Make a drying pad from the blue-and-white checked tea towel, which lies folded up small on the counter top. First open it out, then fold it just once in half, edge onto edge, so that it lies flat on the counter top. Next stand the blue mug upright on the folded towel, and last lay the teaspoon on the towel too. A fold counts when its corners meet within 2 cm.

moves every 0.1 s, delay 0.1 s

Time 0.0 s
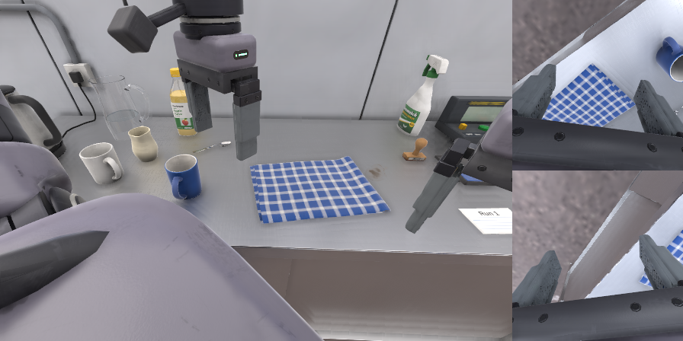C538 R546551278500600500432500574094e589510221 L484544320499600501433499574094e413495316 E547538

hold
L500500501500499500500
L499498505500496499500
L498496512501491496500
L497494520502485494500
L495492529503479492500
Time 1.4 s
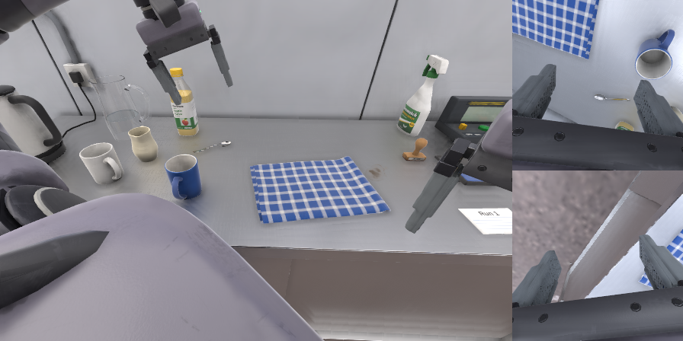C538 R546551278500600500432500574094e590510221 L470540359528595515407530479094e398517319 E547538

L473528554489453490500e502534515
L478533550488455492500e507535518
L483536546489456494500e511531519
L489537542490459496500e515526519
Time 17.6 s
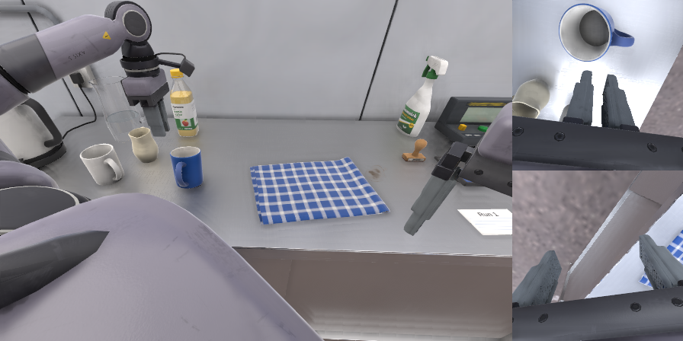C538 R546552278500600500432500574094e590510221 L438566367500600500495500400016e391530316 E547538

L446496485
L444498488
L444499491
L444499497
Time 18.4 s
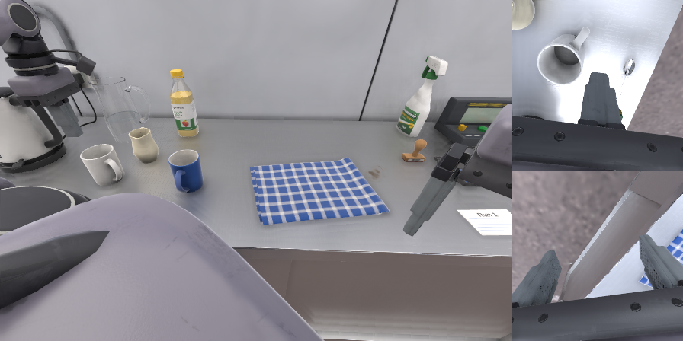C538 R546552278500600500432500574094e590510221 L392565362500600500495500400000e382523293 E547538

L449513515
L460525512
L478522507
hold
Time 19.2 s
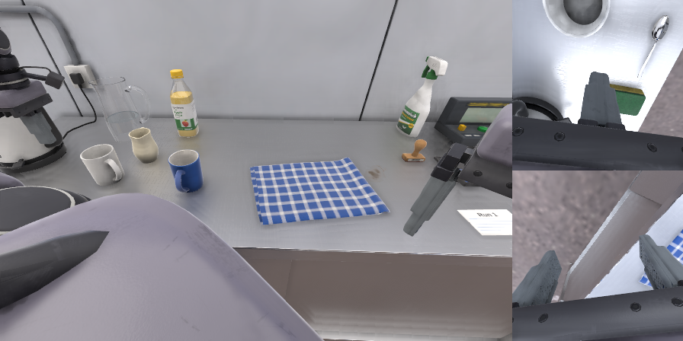C538 R546552278500600500432500574094e590510221 L372573369500600499499499400000e383526298 E547538

L536495497500481500540
L536496498500481500540
L536497498500480500540
L536496498500480499540
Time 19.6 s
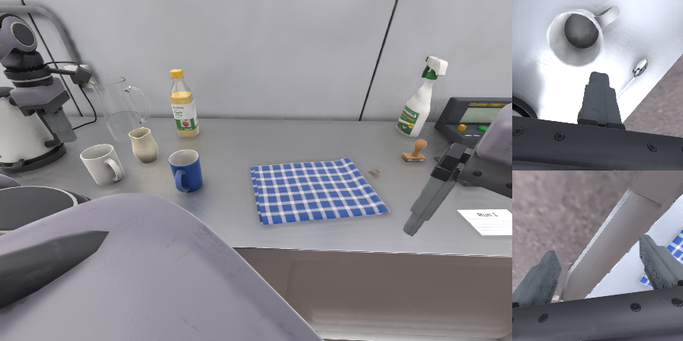C538 R546552278500600500432500574094e590510221 L387571367500600499527500404003e383523296 E547538

L536496498500480499540
L536498500500480500540e502499506
L536499501500480500521e503500508
L536499501500481500500e504499510
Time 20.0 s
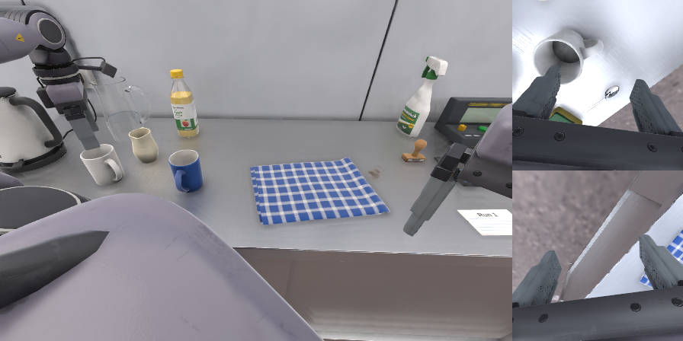C538 R546552278500600500432500574094e590510221 L402570366500600500553500415083e384522297 E547538

L537500502500481499500
L537500503500480499500
L537502504500480500500
L537502504500480500500
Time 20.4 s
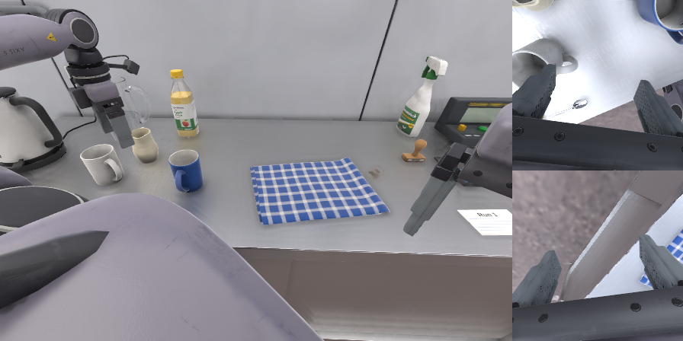C538 R546552278500600500432500574094e590510221 L417569367500600500575500434094e386521302 E547538

L536502504500480499500
L536502505500480499500
L534503505500481500500
L531504504500481500500e510511521
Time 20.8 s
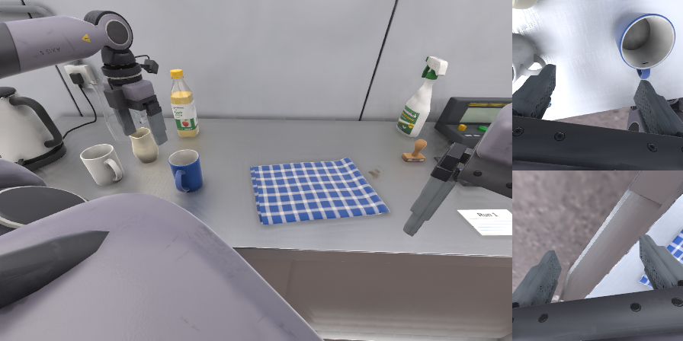C538 R546552278500600500432500574094e590510221 L432570368500600500591500458094e390522311 E547538

L529504503500481500500e510512520
L528506503500483499500e510513519
L526509503500487499500
L518516503500492500500
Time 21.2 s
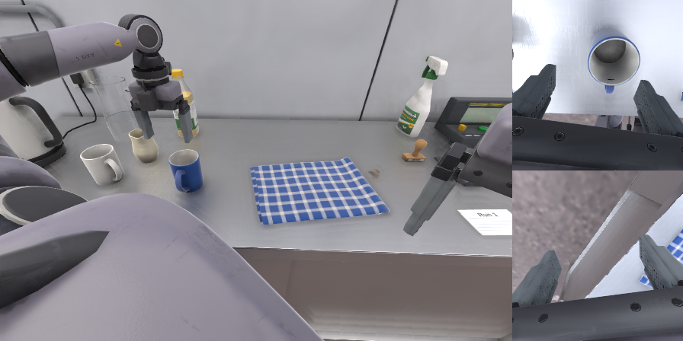C538 R546552278500600500432500574094e590510221 L445572370500600500599500483094e395527319 E547538

L510521502
L504516500
hold
hold
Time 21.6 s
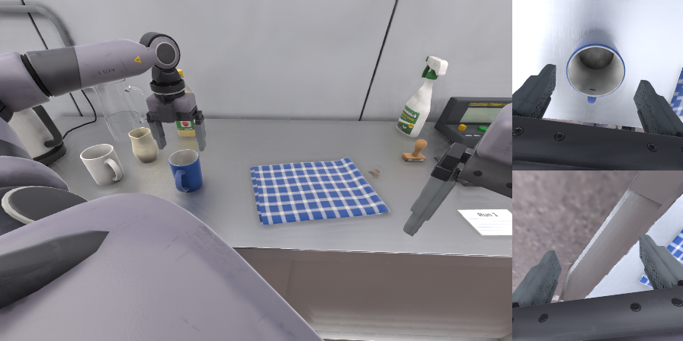C538 R546552278500600500432500574094e590510221 L450579370500600500600500490094e397530323 E547538

hold
L498508500
L497517500500501500500
L498524499
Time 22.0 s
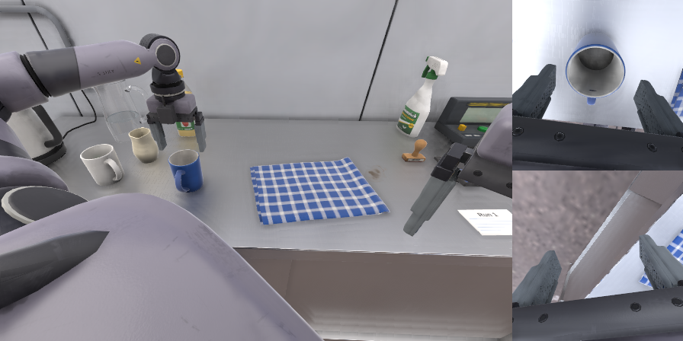C538 R546552278500600500432500574094e590510221 L450580370500600500600500490094e396529322 E547538

L499526500
L499526500
L499524500
L500520500
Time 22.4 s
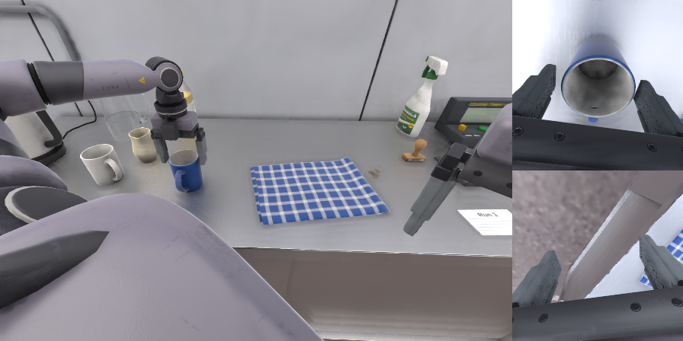C538 R546552278500600500432500574094e590510221 L450590370500600499599500490094e396529322 E547538

L500516500
L500510500
hold
hold
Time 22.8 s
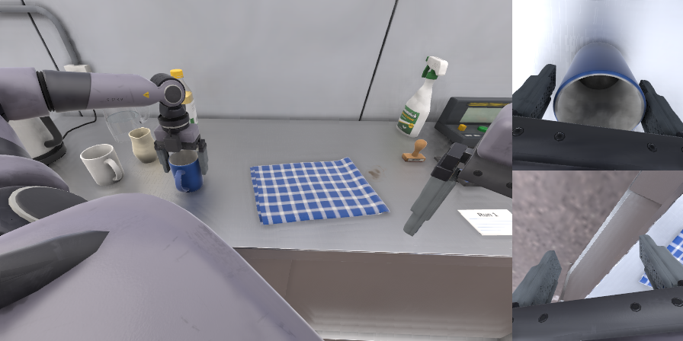C538 R546552278500600500432500574094e590510221 L449597370500600500599500489094e397529323 E547538

L500500500501500500460
L500500500500500500460
L500500500500500500460
hold
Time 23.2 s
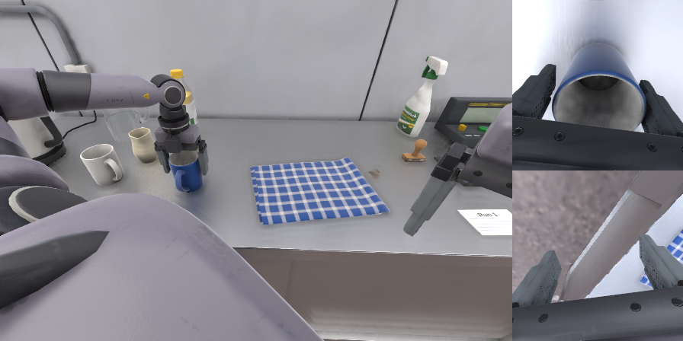C538 R546552278500600500432500574094e590510221 L449597370500600500599500489094e397529323 E547538

L500500500500500500490
L500500500500500500490
L500500500500500500490
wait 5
L499492500
L499483500
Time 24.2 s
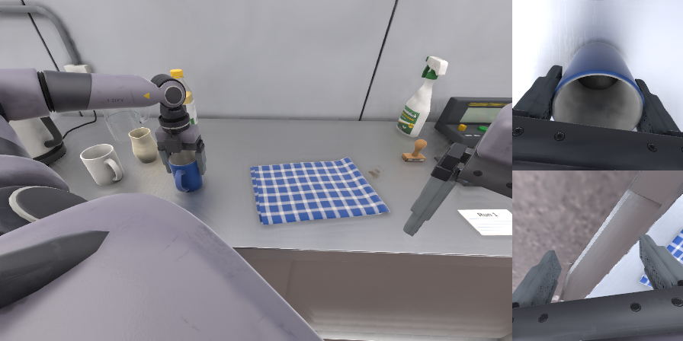C538 R546552278500600500432500574094e590510221 L450597370500600500599500489080e397529323 E547538

L500473500
L501467499500499500500
L501464499
L500465499
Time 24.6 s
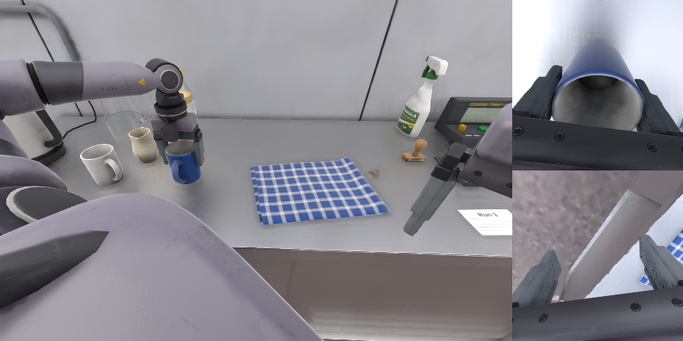C538 R546552278500600500432500574094e590510221 L449588370500600500599500490080e396528322 E547538

L500478500
L500491500
hold
hold
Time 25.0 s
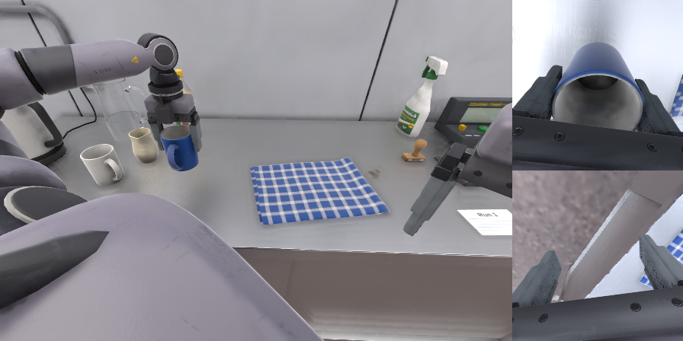C538 R546552278500600500432500574094e590510221 L449579370500600500600500490080e396528321 E547538

L486489494500502499500e492492487
L471479489500503499500e485483474
L460473485500504500500e482480465
L457475484500505500500
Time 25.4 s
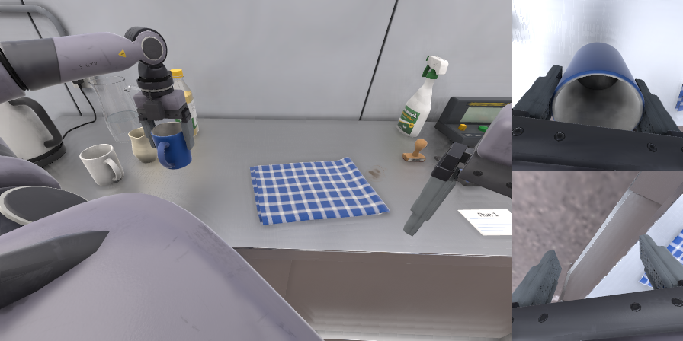C538 R546552278500600500432500574094e590510221 L443575368501600500599499488080e393524316 E547538

L454480484500505500500
L450485485500505500500
L448490485500505501500
L448495486500505501500
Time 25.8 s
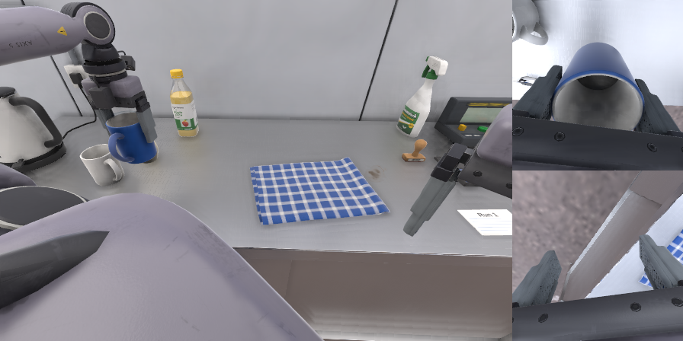C538 R546552278500600500432500574094e590510221 L424567361501600500598499481080e386518300 E547538

L448497489500505501500
L447498492500505500500
L446500497500504501500
L446501501500504501500e497506495
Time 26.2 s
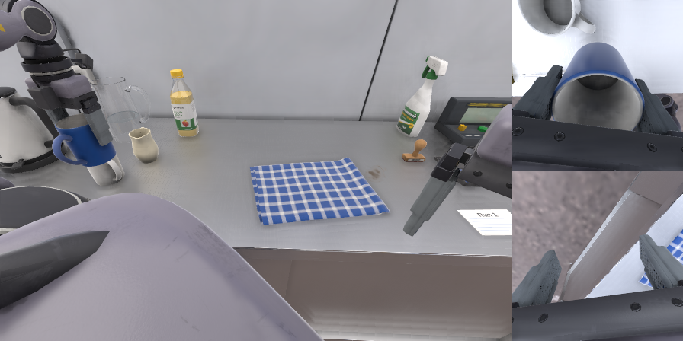C538 R546552278500600500432500574094e590510221 L402565357501600500596499474080e383518288 E547538

L447502504500504501500e497509502
L448504506500504501500
L451511507500504501500
L455520506500504501500
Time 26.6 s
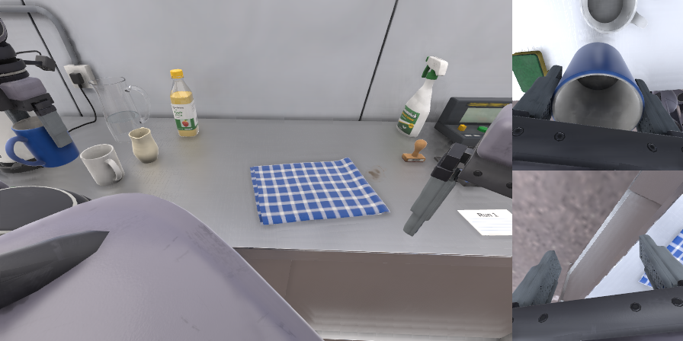C538 R546552278500600500432500574094e590510221 L380567359501600500595499468080e382521287 E547538

L471534505
L485543503
L496543501
L499536500
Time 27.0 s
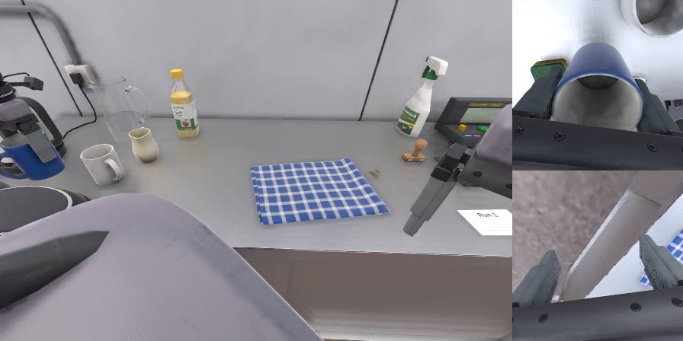C538 R546552278500600500432500574094e590510221 L366580361501600500594499465080e381526290 E547538

L500528500
L500523500
L501518500
L501513500e499507501
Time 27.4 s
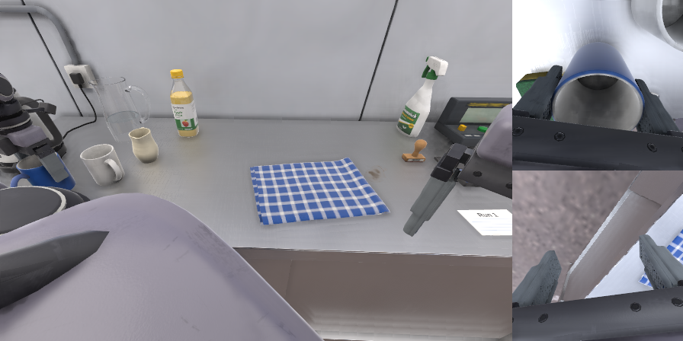C538 R546552278500600500432500574094e590510221 L366594361500600500594500465080e380530290 E547538

L501507500e499506501
hold
hold
L500498500
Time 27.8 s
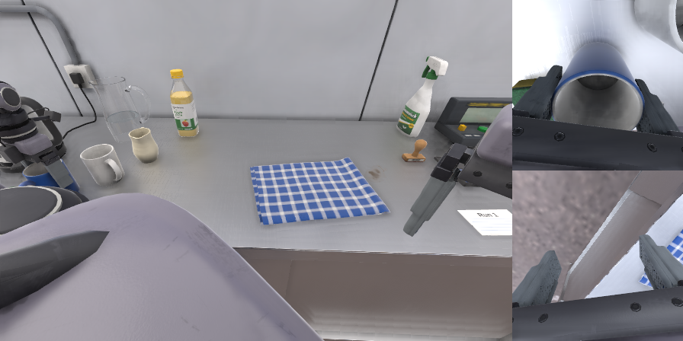C538 R546552278500600500432500574094e590510221 L366598361501600500594500465080e380532290 E547538

hold
L500500500
L500502500
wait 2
L500501500500500500514
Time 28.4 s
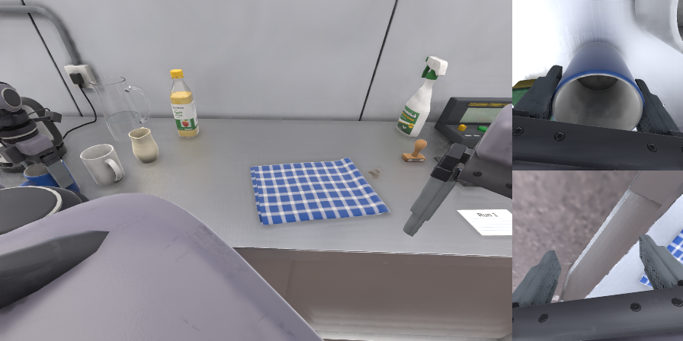C538 R546552278500600500432500574094e590510221 L366598361500600500594500465080e380532291 E547538

hold
hold
hold
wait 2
L500497500
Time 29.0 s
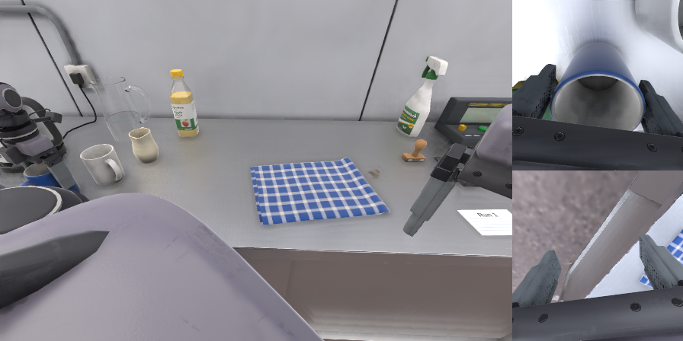C538 R546552278500600500432500574094e590510221 L366598361500600500594500465094e380532291 E547538

L500486500
L500473499
L501460499
L505453500500500500494
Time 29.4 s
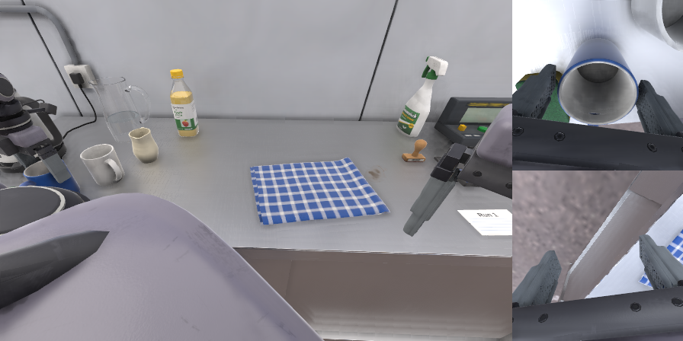C538 R546552278500600500432500574094e590510221 L366591361500600500594500465094e380530290 E547538

L517454501500498500500e503486498
L532461501500497500486
L545474501500496500500
L553485501499496499492
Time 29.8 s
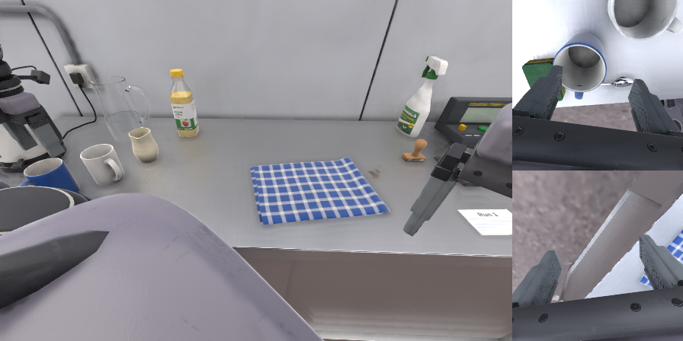C538 R546552278500600500432500574094e590510221 L375573361500600500595500467080e381524289 E547538

L555491501499495499500
L556493502500495499494
L556497505500495500500e504498514
L556502508500495499494e505502521
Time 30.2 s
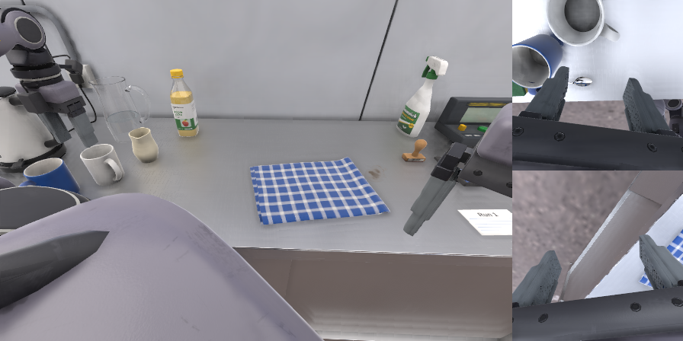C538 R546552278500600500432500574094e590510221 L398569361500600500597500474066e383520290 E547538

L555507511500495499500e507503526
L554509513500494499495e509505531
L554510514500494500500
L554510514500494499494
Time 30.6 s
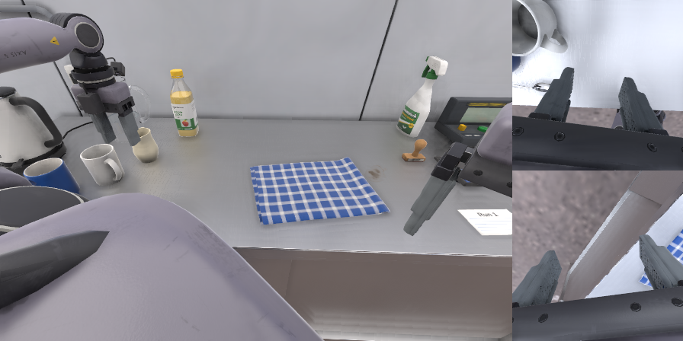C538 R546552278500600500432500574094e590510221 L421571365500600500598500482055e386521301 E547538

L554511513500494499500
L553511513500494499495
L552511513500494500500
L553511514499494500496
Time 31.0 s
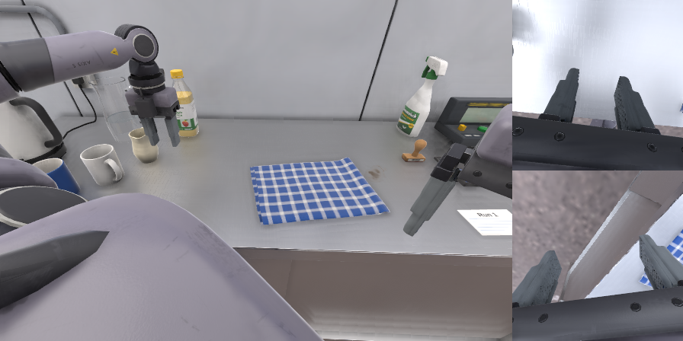C538 R546552278500600500432500574094e590510221 L443576371500600500600500490044e393526316 E547538

L554511514499495500500
L554511513500495500500
L554511512500495500500e547545533
L554511512500496500500e551531528
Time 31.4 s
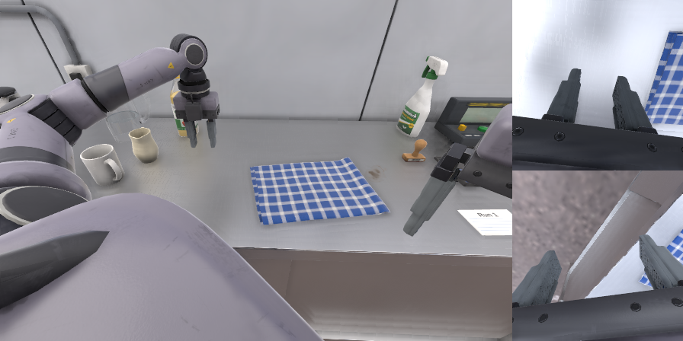C538 R546552278500600500432500574094e590510221 L466580376500600500600500498040e408545334 E547538

L555510513500496500500e550517523
L554511512500496500500e546505518
L553511512501496500500e544496515
L551513512501496500500e543497511
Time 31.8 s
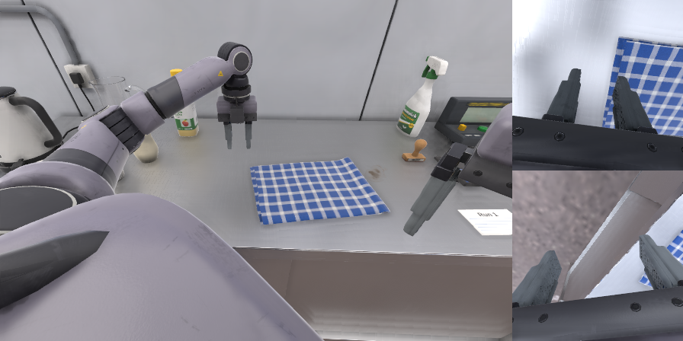C538 R546552278500600500432500574094e590510221 L489584381500600499600500504040e429553344 E547538

L541523510e534504506
L527533507500499499500
L513535504501499499500
L504530502
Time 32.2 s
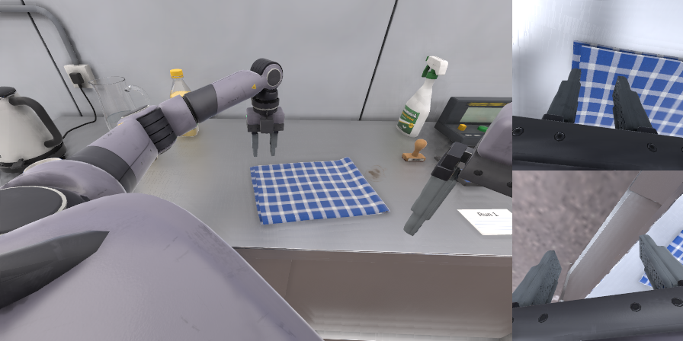C538 R546552278500600500432500574094e590510221 L504594385500600499600500508040e444554347 E547538

L500519500
hold
hold
hold
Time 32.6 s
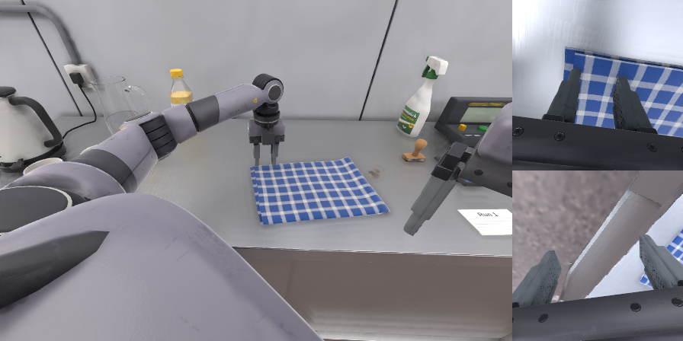C538 R546552278500600500432500574094e590510221 L505600385500600500600500508040e444557347 E547538

L499508501499500500500
L499515501
L499515501
L500510500
